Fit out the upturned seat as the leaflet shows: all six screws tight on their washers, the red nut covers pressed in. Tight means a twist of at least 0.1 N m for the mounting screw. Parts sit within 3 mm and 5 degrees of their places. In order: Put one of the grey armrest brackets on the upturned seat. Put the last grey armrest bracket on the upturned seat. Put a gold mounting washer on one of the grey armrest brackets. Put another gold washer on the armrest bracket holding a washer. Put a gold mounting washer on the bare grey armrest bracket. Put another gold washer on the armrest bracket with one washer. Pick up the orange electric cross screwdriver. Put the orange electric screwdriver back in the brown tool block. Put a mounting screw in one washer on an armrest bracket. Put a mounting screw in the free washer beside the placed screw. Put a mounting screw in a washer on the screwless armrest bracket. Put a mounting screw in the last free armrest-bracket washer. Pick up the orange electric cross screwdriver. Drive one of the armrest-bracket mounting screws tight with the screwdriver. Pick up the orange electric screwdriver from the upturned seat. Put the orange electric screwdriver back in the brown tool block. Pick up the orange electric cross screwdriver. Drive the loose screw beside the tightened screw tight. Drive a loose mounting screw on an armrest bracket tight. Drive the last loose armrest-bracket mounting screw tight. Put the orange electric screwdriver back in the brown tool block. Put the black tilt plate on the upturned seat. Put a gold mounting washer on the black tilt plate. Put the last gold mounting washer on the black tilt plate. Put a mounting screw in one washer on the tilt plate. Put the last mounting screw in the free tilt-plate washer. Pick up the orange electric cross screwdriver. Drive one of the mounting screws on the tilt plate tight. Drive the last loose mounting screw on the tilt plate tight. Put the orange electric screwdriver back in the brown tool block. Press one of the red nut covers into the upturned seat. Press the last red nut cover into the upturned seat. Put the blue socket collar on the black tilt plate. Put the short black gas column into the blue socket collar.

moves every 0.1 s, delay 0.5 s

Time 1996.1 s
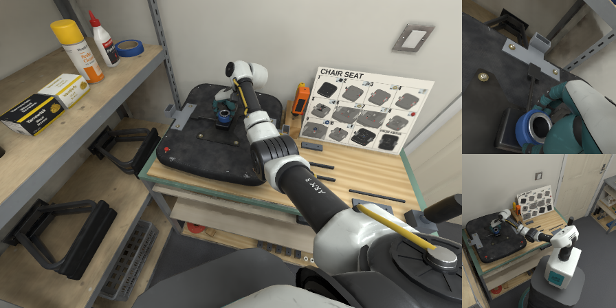C552 R495633408498600501412498548041t516518624i524573625m506575625r489543555l478542550e527592319 E480550

R499500499
hold
R499500499
hold
R499501499
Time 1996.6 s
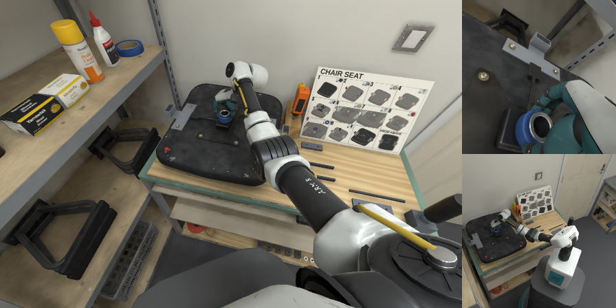C552 R495634408498600501412498548040t516519624i525572625m507575626r489543556l478542551e527592319 E480550

hold
R499502498
R499503498
R499504498
R499505499t503533490i497486497l500500499
R499506499
R500507499
R500508499
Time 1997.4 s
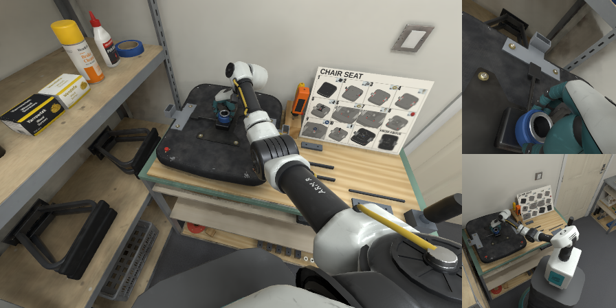C552 R495634408498600501412497548040t516519624i525572625m507575626r489543555l478542551e527592319 E480550

hold
hold
R499499500
hold
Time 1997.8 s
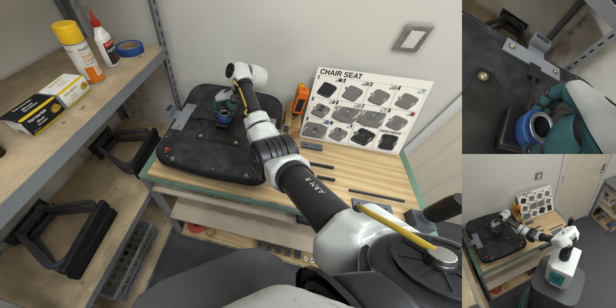C551 R495634409498600502412497548040t516518624i524572625m507575625r489543555l478542551e527591320 E480550

R499500500500500500500
hold
hold
R499500499
hold
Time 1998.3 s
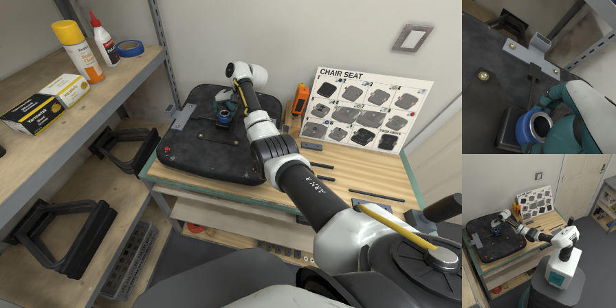C551 R495634409498600501412498547040t516519624i524572625m507575626r489543555l478542550e527591320 E480550

R500498498
hold
R500497499
R499496499
R500495499
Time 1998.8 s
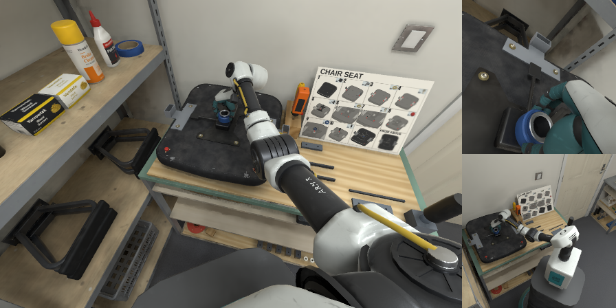C552 R495634408498600501412497547040t516518624i524572625m507575626r489543555l478542550e527591319 E480550

R500495499
hold
hold
hold
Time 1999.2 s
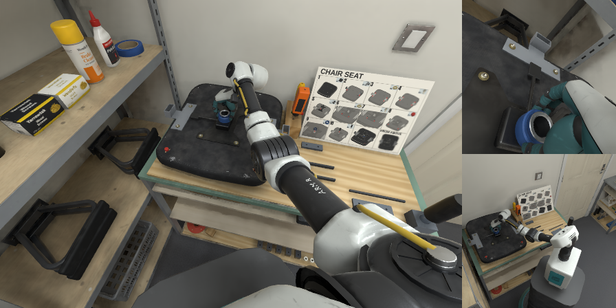C552 R495634408498600501412497547040t516519624i524572625m506575626r489543555l478542550e527592319 E480550

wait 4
R500499499
R500500499
hold
R500501499
hold
hold
hold
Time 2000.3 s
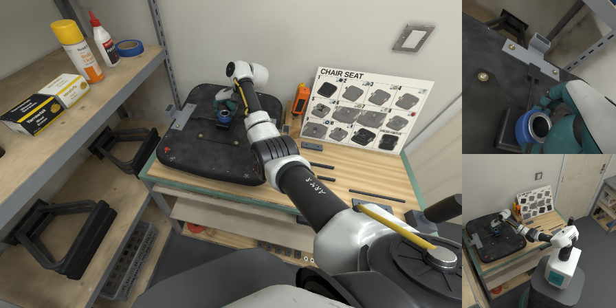C552 R495633408497600501412497547040t516519624i524573625m506575626r489543555l478542550e527592319 E480550

Rt501520496i499491499m499488497
Rt500503500i500498500m500498500
Rt500498500i500502500m500502500
Rt500496500i500504500m500504500
Rt499491499i499510499m500510499r500499503l501499502
R499499498t499483499i499518499m500516499r500499505l501498505
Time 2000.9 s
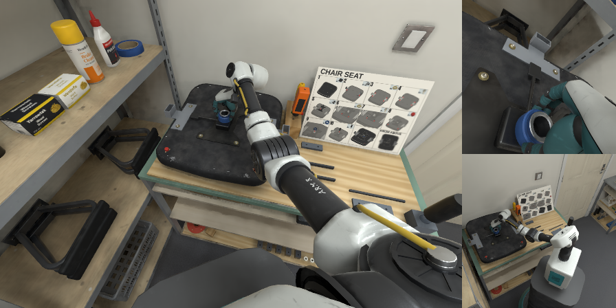C552 R495634408497600501412497547040t517519624i524573625m506575626r489543555l478542550e527592319 E480550

Rt499487500i500514500m500512500r500498507l501498506
Rt499493500i500508500r500498506l500499505
Rm500501500r500499505l500499504
hold
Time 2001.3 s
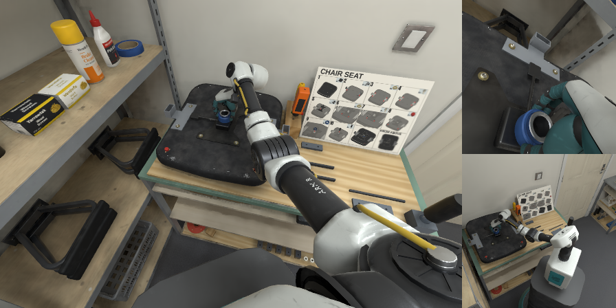C552 R495634408498600501412497547046t517516625i524575626m506578626r490543556l478542550e527592319 E480550

Rr500500502l500500502
Rl500500501
hold
hold
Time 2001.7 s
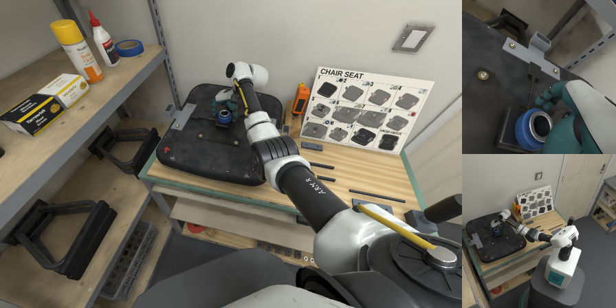C552 R495634408498600501412497547075t516501624i524592625m506592626r490541562l479540556e527592318 E480550

R499490498500500499500
R499480498
R499469499499500499500
R502463499
R508460498499500499500
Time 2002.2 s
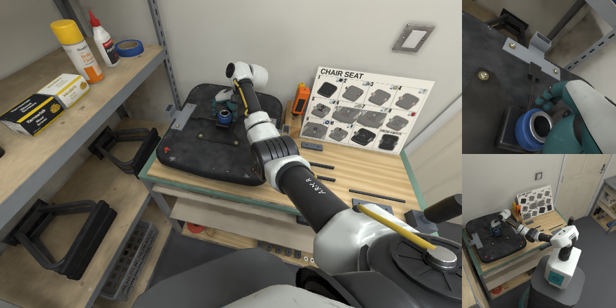C552 R495634408498600501412497547075t515502624i524592625m506592625r490540566l479539559e527592319 E480550

R515460496
R524463494
R532466493
R537472491
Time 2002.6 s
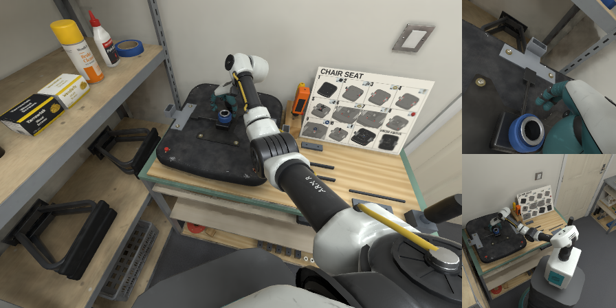C552 R495626408499600500412499548075t515502624i524592625m506592625r490540566l479539559e526590319 E480550

R538477489
R538483489499501500500
R539486489
R540490488500502500500
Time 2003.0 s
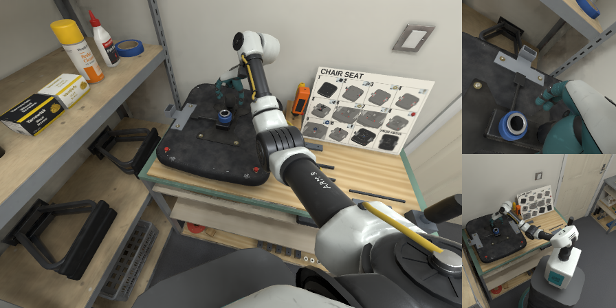C552 R503611407499600500412499548075t515502624i524592625m506592625r490540566l479539559e530587322 E480550

R541493488500502499500
R543496488500503500500
R543497489499503500500
R542498489499503500500
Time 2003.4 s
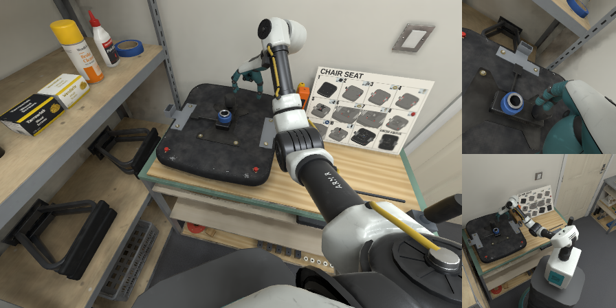C552 R518603403499600500412500548075t515502624i524592625m506592625r490540566l479539559e541588322 E480550

R542497490500503500500
R543497489500503500500
R544497489500503500500
R539498490500502500500
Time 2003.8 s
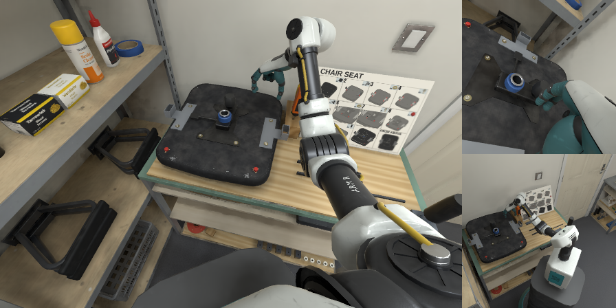C552 R536601399500600500414500551075t515502624i524592625m506592625r490540566l479539559e555591319 E480550

R533498491500502500500
R524498493
R517498495500501500500
R509499497
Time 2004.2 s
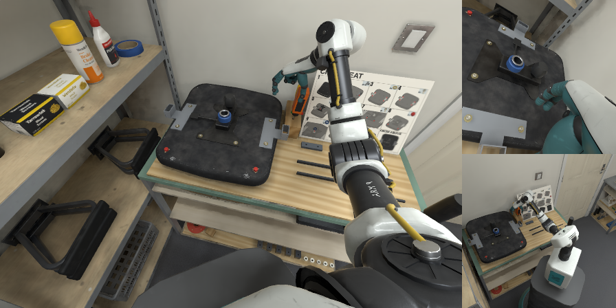C552 R553601395500600500416500555075t515502624i524592625m506592625r490540566l479539559e571590315 E480550

hold
hold
hold
B500500497
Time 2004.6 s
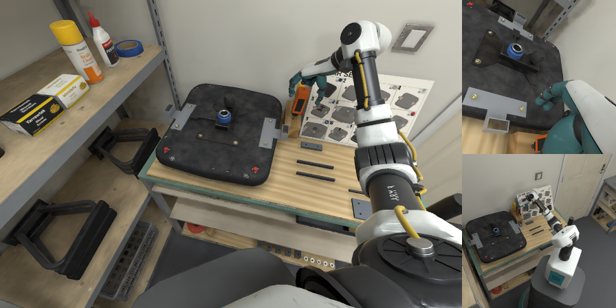C552 R566600393500600500418500557075t515502624i524592625m506592625r490540566l479539559e583588310 E480550

B500500489
B500500477
B500500465
B500500455
B500500445
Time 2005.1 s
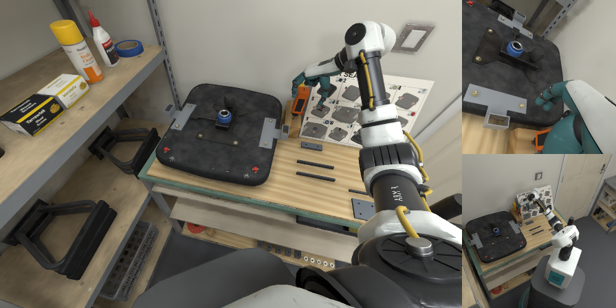C552 R568601392500600500418500557075t515502624i524592625m506592625r490540566l479539559e585587309 E480550

B500500437
B500500430
B500500425
B500500424
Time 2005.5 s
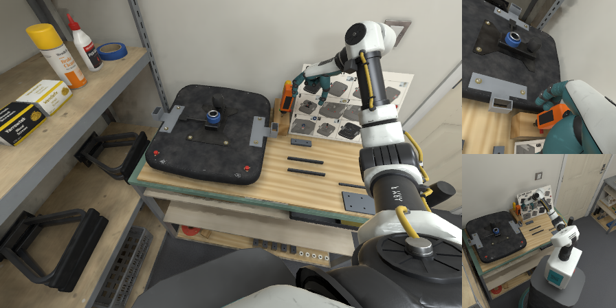C551 R572596396500600500419500559075t515502624i524592625m506592625r490540566l479539559e586583313 E480550

B500500423
B500500424
B500500428
B500500433
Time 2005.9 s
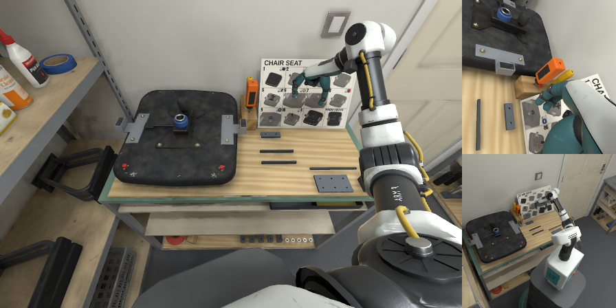C551 R571602391500600500419500558075t515502624i524592625m506592625r490540566l479539559e585588309 E480550

B500499441
B500499450
B500500460
B500500472
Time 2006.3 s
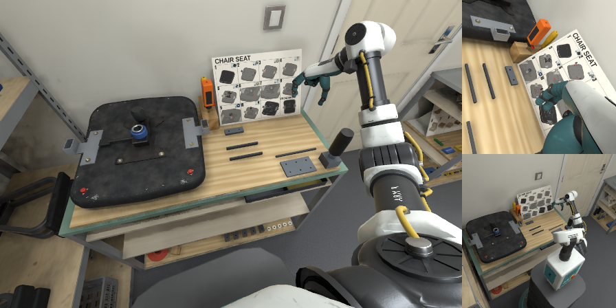C551 R572600391499600500419500559075t515502624i524592625m506592625r490540566l479539559e586586309 E480550

B500500484
hold
hold
hold
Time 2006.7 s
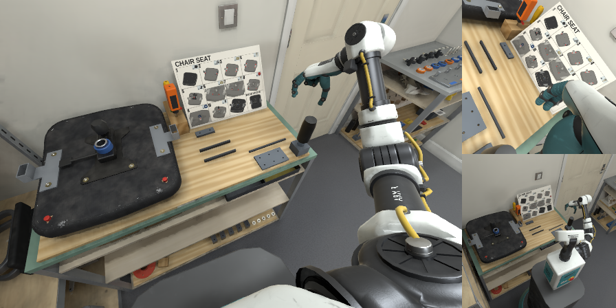C551 R570603392499600500418500558075t515502624i524592625m506592625r490540566l479539559e586590309 E480550

hold
hold
R499504498
R499512498
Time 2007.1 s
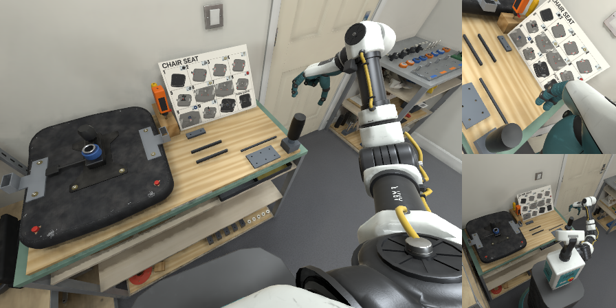C550 R570598392499600500418500557075t515502624i524592625m506592625r490540566l479539559e587585309 E480550

R499520498
R499526497
R498530497
R498530497501501500500
R499529497
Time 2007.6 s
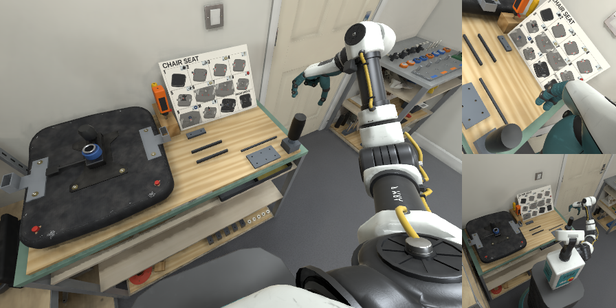C550 R570599392500600500418500557075t515502624i524592625m506592625r490540566l479539559e588585308 E480550

R500525498
R499518499
R498511499
R499505499
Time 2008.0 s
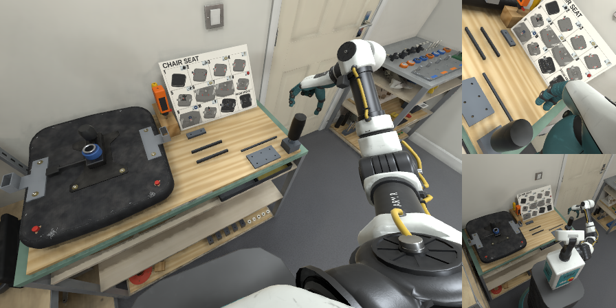C550 R570610392500600499418500557075t515502624i524592625m506592625r490540566l479539559e589589305 E480550

hold
hold
hold
R499499498t500505501i500498501m500499500
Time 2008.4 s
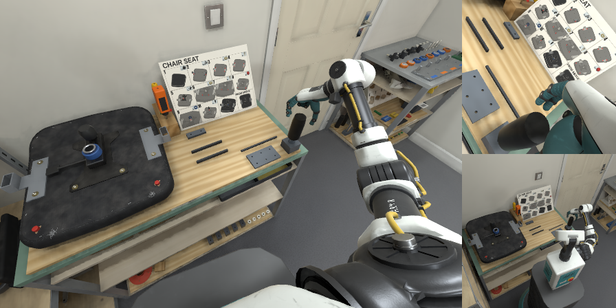C550 R569621392499600500418499558075t515502624i524592625m506592625r490540566l479539559e589593302 E480550

R499501498t500514500i500493500m500494499r500500498l500500499
R499503498t500505500i500497500m500498500r501500500l501500500
R500504498t500514499i500493500m500493499r500500498l500500499
R500504498t500495500i500501500m500500501r500500501l500500501
R499504499r500500501
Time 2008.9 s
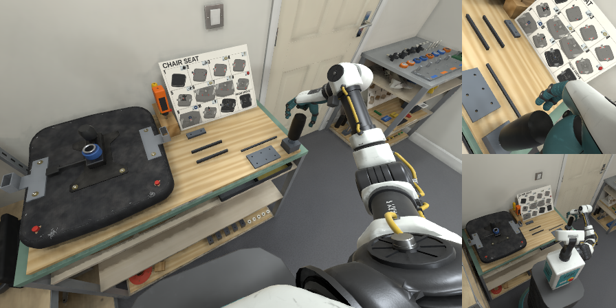C550 R569623392500600500418499558075t515502624i524592625m506592625r490540566l479539559e588594302 E480550

R499504499m500502500
hold
hold
R499498498
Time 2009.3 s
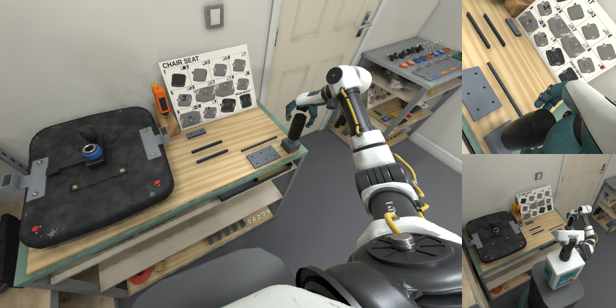C550 R570625391500600500418500558057t515514624i524585626m506586625r490540564l479539559e588594301 E480550

hold
hold
hold
Rt500505500i500496500m500495500
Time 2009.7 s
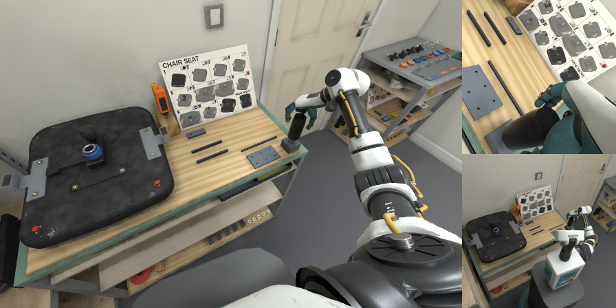C550 R569626391500600500418499558066t515506625i524587626m506588625r490540566l479539560e588595301 E480550

hold
Ri500496500m500495500
Rt500504500i500495500m500495500
Rt500504500i500495500m500495500
Rt500504500i500495500m500495500
Rt500504500i500495500m500495500
Rt500504500i500495500m500495500
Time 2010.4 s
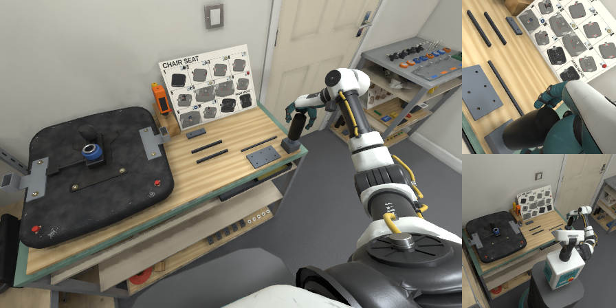C550 R569626391500600500418499558058t515510625i524584626m506583625r490540566l479539560e588595301 E480550

Rt500504500i500495500m500501500
Rt500499500i500498500m500501500
Rt501513498i499494499m500494499r500500499l500500499
Rt502526494i499487497m500487496r500500497l500500497
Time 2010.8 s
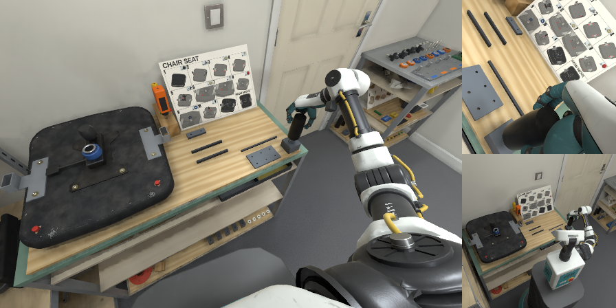C550 R569626391500600500418499558049t515514625i524578626m506578625r490540566l479539560e588595301 E480550

Rt503535490i498483496m500483495
Rr500500497l501500497
Rt503534490i498481496m499482495r500500497l501501498
Rl501501498
Rr500500497l500500498
hold
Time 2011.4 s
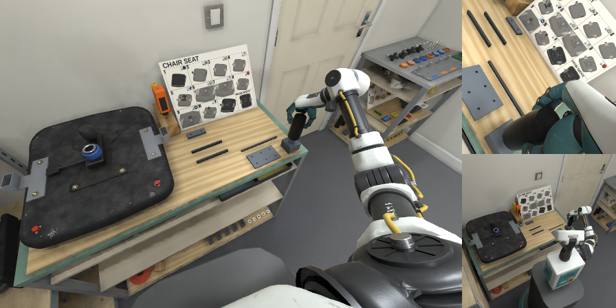C550 R569627391500600500418499558042t515517624i524575625m506576625r490540564l479539558e588595301 E480550

R499497499r500501497l500500498
R499496498
R499493498
R499491498r500501498l500501498
R499488498
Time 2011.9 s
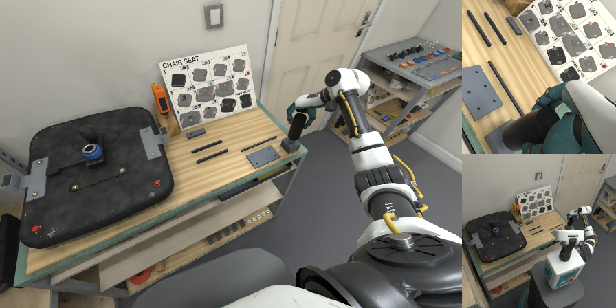C550 R569626391500600500418499558042t515518624i524574626m505575625r490540560l480540555e588595301 E480550

R499487498
R499487499t502535489r499501499l500501499
R499485499
R499484499
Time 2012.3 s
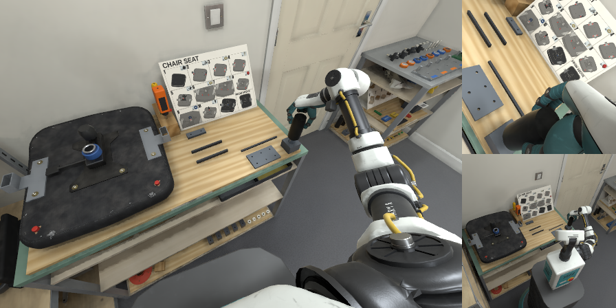C551 R569626391500600500418500558042t516517624i524574626m505575625r490541558l479540553e588595301 E480550

R499484498
R499485498
R499484499
R500484499
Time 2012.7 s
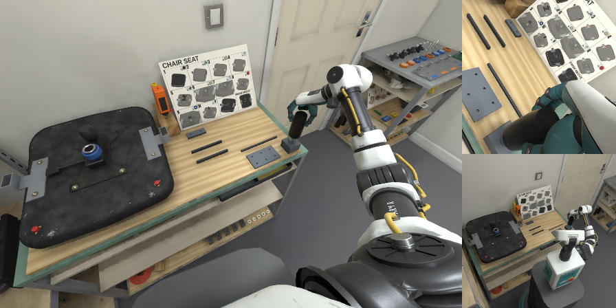C551 R569623391500600500418500558042t515517624i524574626m505575625r490542556l479541551e589594301 E480550

R500484499
R500485498
R499486498
R499487498
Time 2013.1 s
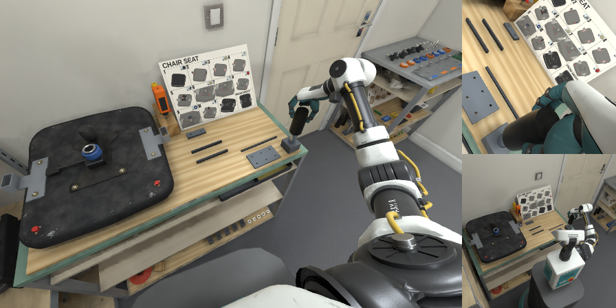C551 R569618391500600500418500558042t515518624i524574626m505575625r490542556l479542551e589592302 E480550

R499489498
R499492498
hold
hold
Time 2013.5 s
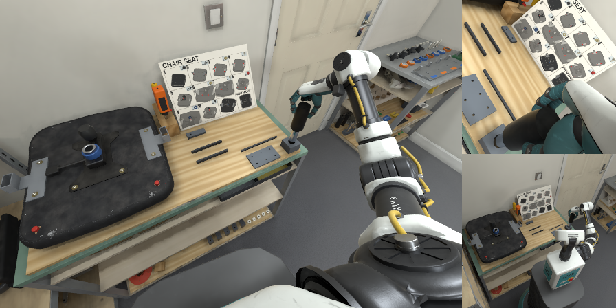C551 R569613391500600500418500558042t515518624i524574626m505575625r490542556l479542551e589590303 E480550

hold
hold
hold
hold
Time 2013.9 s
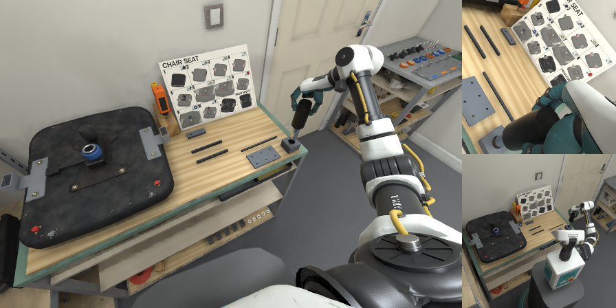C551 R569610391500600500418500558042t515518624i524574626m505575625r490542556l479542551e590589304 E480550

R499497497
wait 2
R500496499
hold
R497492498
R494486498
R489477499
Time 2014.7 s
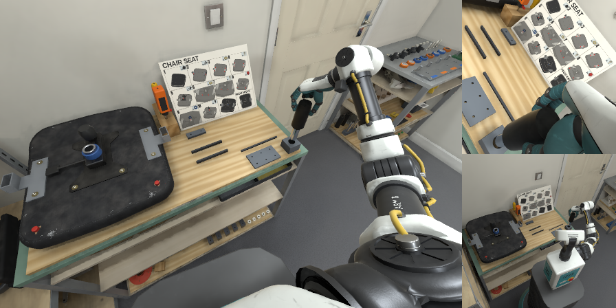C551 R569610391500600500418500558042t515518624i524574626m505575625r490542556l479542551e590589303 E480550

R485470499
R480465501
R476466503
R471471505
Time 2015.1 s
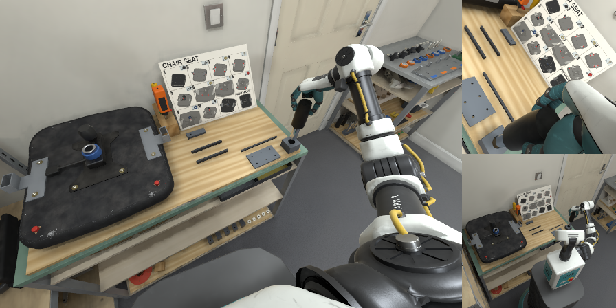C551 R569609391500600500418499558042t515518624i524574626m505575625r490542556l479542551e590589303 E480550

R467477505500499500500
R464482506
R463485508
R462488509
